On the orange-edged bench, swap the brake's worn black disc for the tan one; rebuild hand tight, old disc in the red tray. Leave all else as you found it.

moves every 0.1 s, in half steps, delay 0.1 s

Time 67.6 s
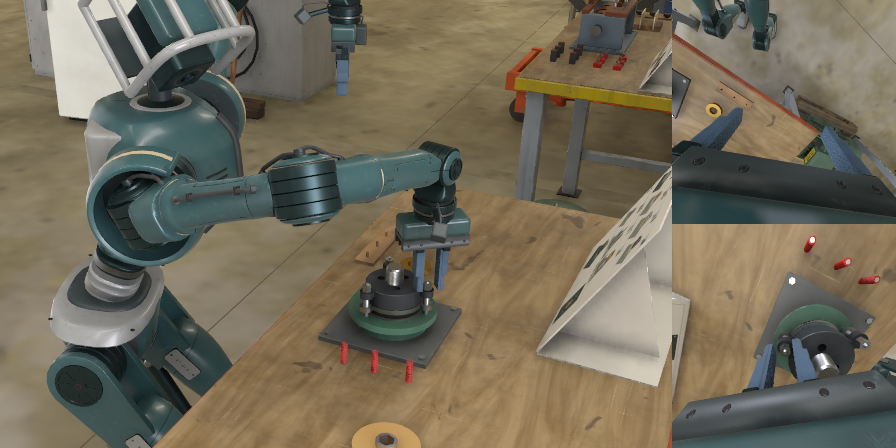C526 R540683567502600498402502478024e491614511 L505634686499600501503499600110e442594726

hold
R499498498500492500476
R497498500500482500500e498496501
R498500501500462500500
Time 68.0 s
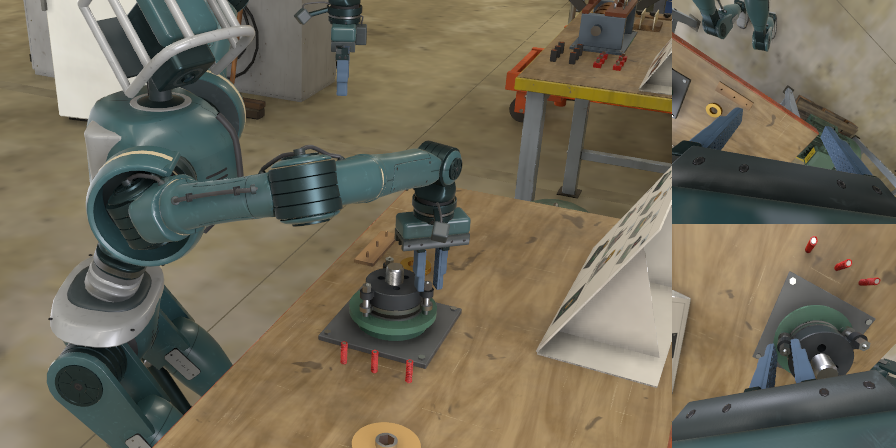C526 R540682567502600498404501473013e491613511 L505634686499600501503499600110e442594726

R500500503500440500500
R500500503500414500500
R498500501500394500500
R498500501500384500500
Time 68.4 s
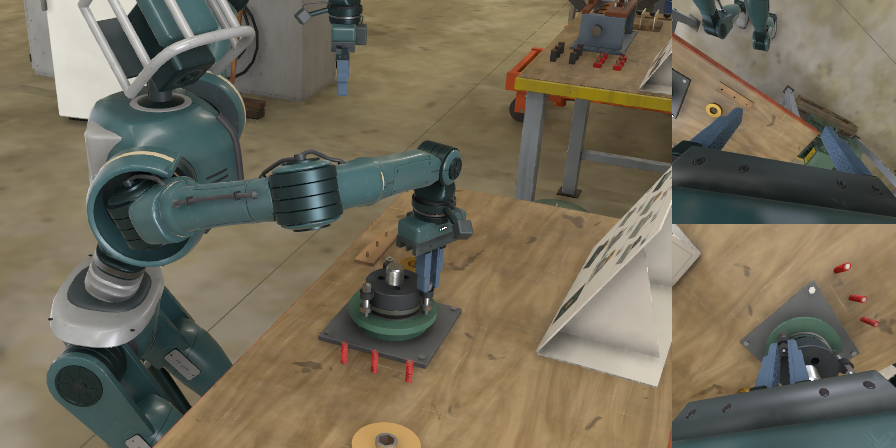C526 R540682567503600500437501422012e492616510 L505634686499600501503499600110e442594726

R498500501500382500500e503512497
R498500501500382500500
R498500501500382500500
R497500500500382500500
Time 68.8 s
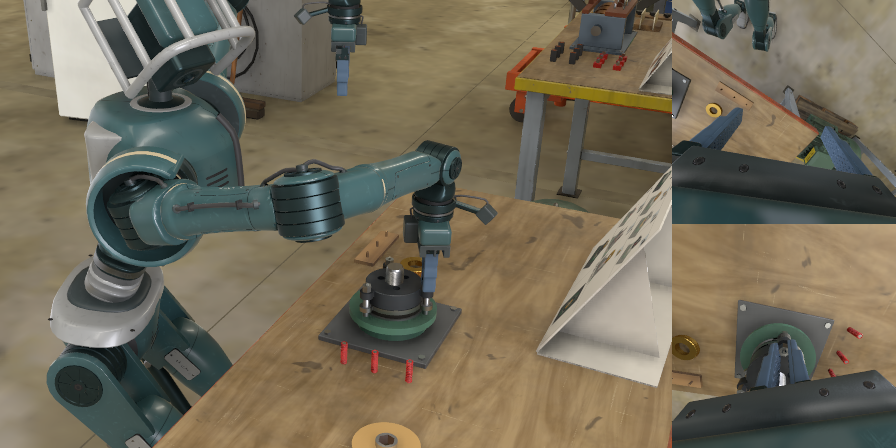C526 R540682567502600502511501401012e492618509 L505634686499600501503499600110e442594726

R497500500500382500500
R497500500498382501500e502508499
R499500498498382501500
R499500498500382500500
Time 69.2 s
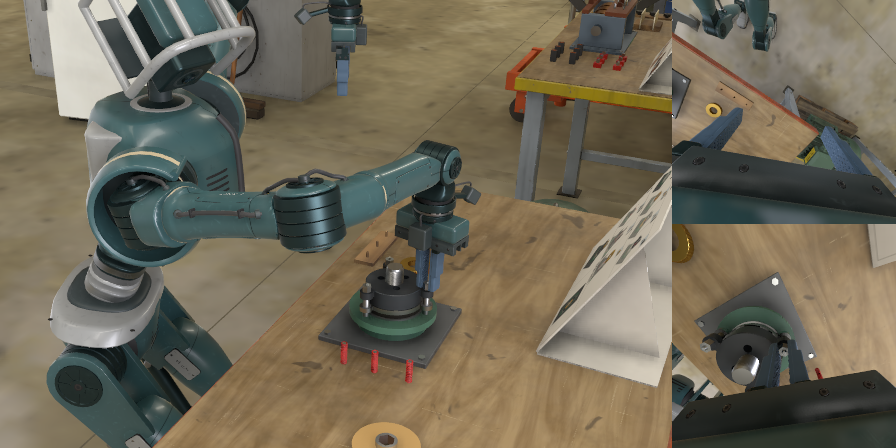C526 R540682567500600502590501456012e493622509 L505634686499600501503499600110e442594726

R499500498500382500500
R499500498498382501500e503508500
R500500500498382501500
R500500500500382500500
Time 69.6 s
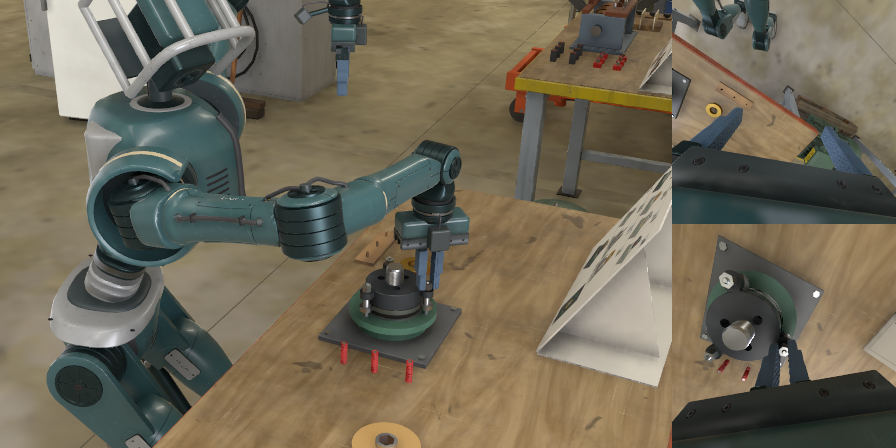C526 R540682567498600501595501532012e493624508 L505634686499600501503499600110e442594726

R502500499500382500500
R500500500500382500500e501504502
R500500500500382500500
R501500502500382500500
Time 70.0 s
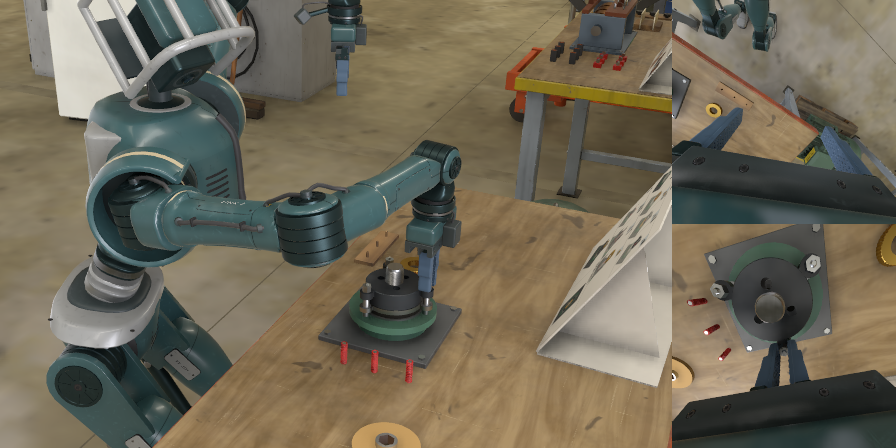C526 R540682567498600499534501594012e493626508 L505634686499600501503499600110e442594726

R501500502500382500500
R500500500500382500500
R500500500500390500500e500506497
R500500500500432500500
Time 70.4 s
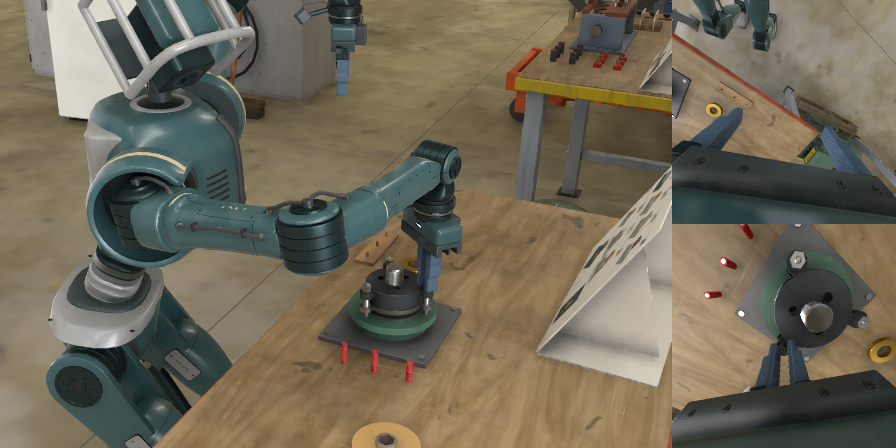C526 R539682567499600498448501585012e494629508 L505634686499600501503499600110e442595726

R501500502500476500500
hold
hold
R501500502500508500514
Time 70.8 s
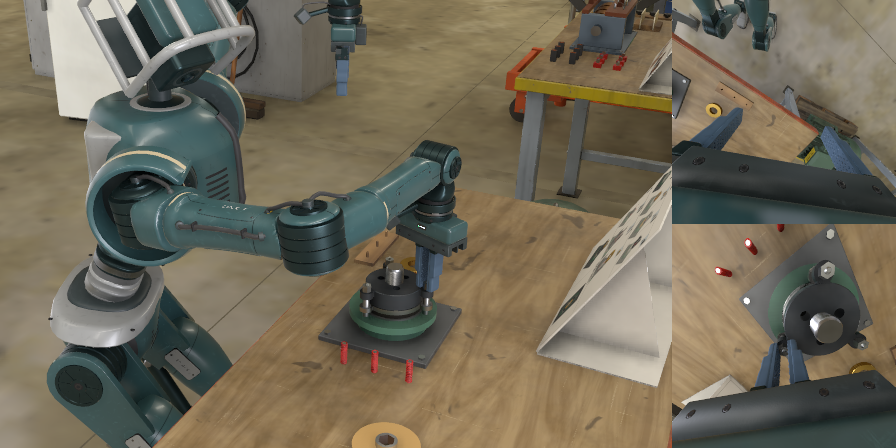C526 R539682567499600498432501573012e494629508 L505634686499600501503499600110e442594726

R501500502500518500512
R501500502500536500500
R500500500500558500500
R500500500500586500500e498490501
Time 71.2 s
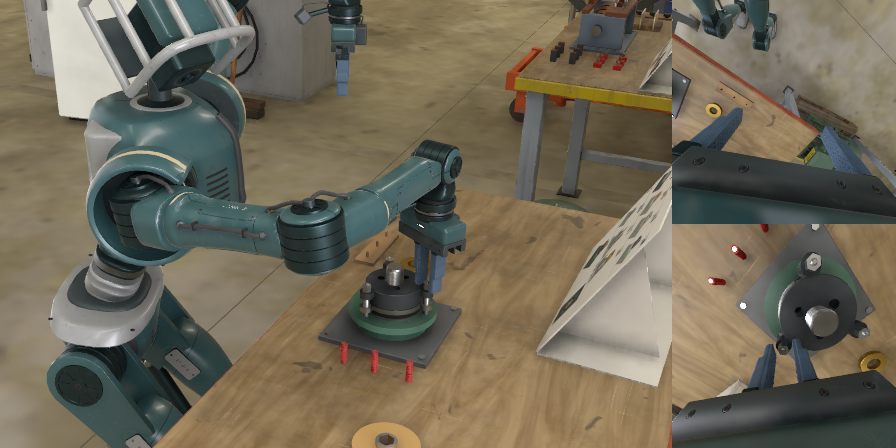C526 R540682567499600498454501589024e494629508 L505634686499600501503499600110e442594726

R498500501500606500500
R501500502500616500500
R500502500500618500500
R500500500500618500500e496488498
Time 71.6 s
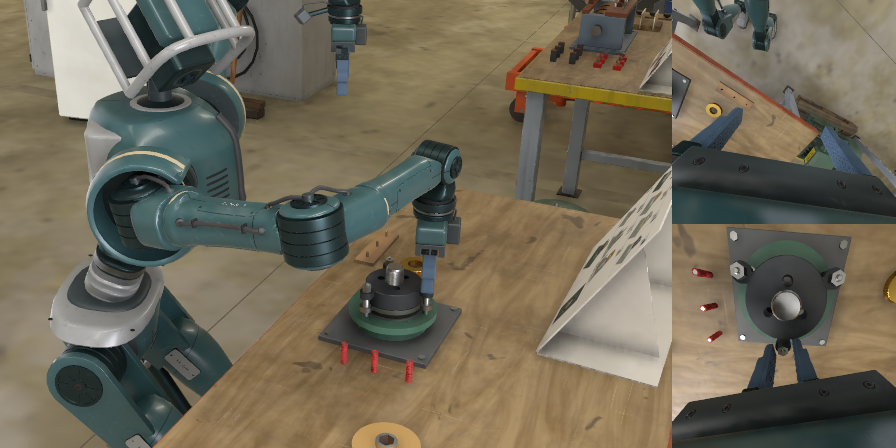C526 R540682568498600499526502597024e494628508 L505634686499600501503499600110e442594726

R500500500500618500500
R500500500500618500500
R498500501500618500500e497484503
R500498500500618500500
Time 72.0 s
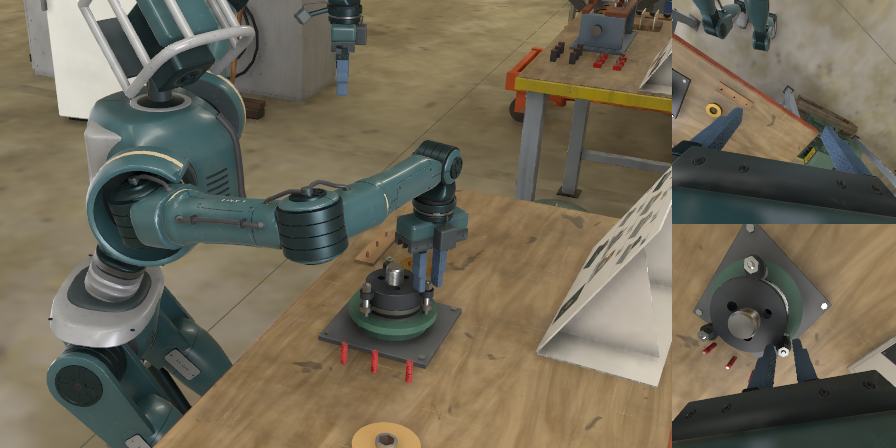C526 R540682568498600501592502540024e494626508 L505634686499600501503499600110e442594726

R500496500499618498500
R500500500500616500500
R500500500500616500500
R500500500500618500500e496484501
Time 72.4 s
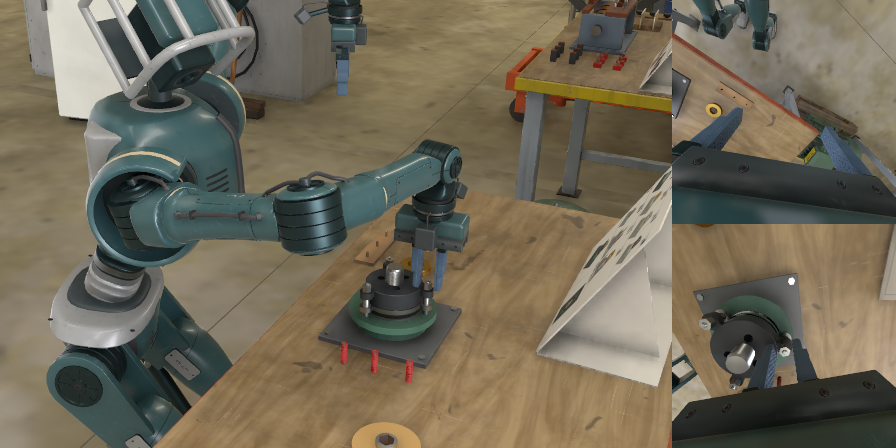C526 R540682567499600502589502454024e493623509 L505634686499600501503499600110e442594726

R500500500500618500500
R500498500500618500500
R502498499500618500500
R500500497499618498500e495482504
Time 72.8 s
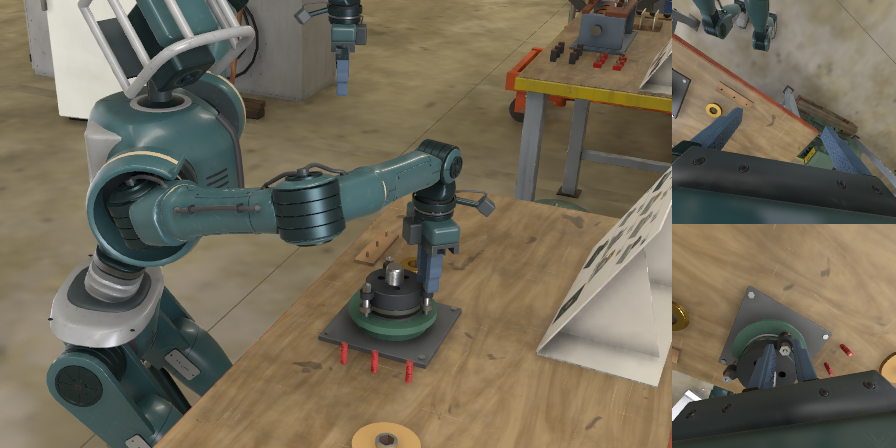C526 R540682567501600502519502402024e492620509 L505634686499600501503499600110e442594726

R499500498499618498500
R497500500500618500500
R498500501500618500500
R500500500500616500500e497480508
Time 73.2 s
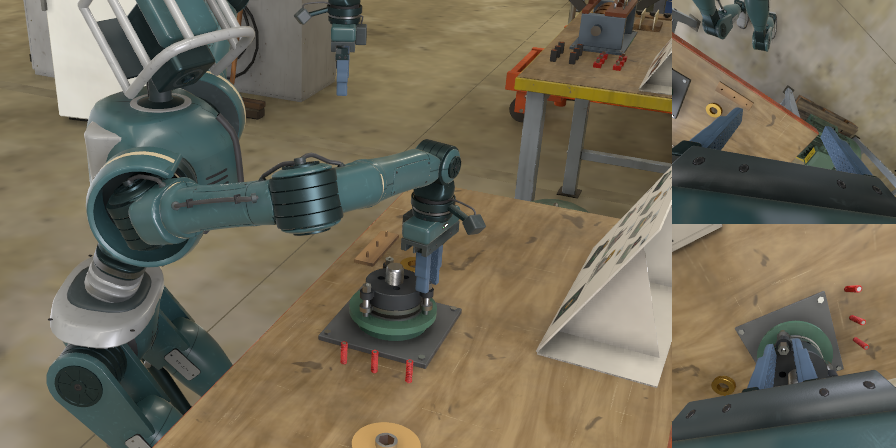C526 R539682567503600500435501424024e492616510 L505634686499600501503499600110e442594726

R500500500500608500500
R500500500500568500500
R500500500500524500500
hold
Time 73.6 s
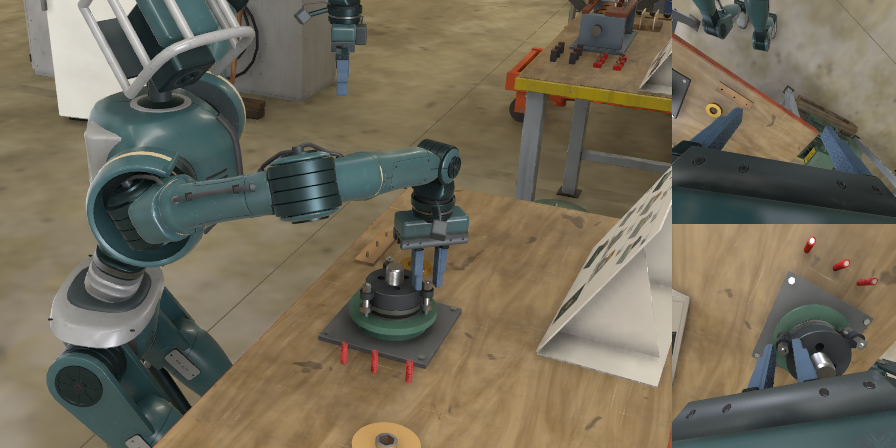C526 R539682567502600498403501477024e491613511 L505634686499600501503499600110e442594726

hold
R500500500501492502476
R500500500501484502500
R500500500500464500500
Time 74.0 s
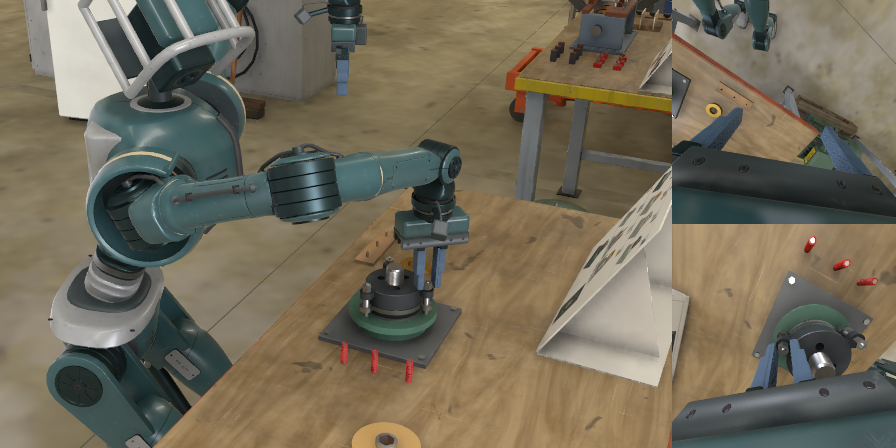C526 R539682567501600499403501474014e491613511 L505634686499600501503499600110e442594726

R500500500500442500500
R500500500500416500500
R503500500500394500500e503510497
R503500500500384500500
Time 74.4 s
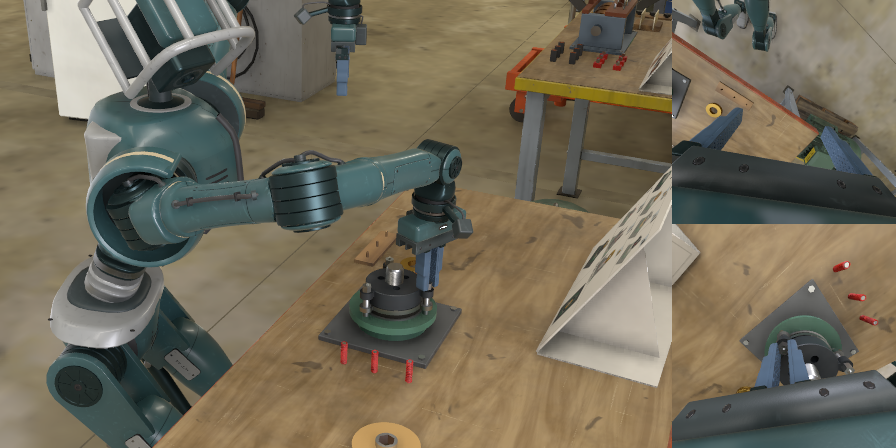C526 R539682567502600500429501430013e491616511 L505634686499600501503499600110e442594726

R503500500500382500500
R503500500502382499500
R503500500502382499500
R503500500502382499500e502512496
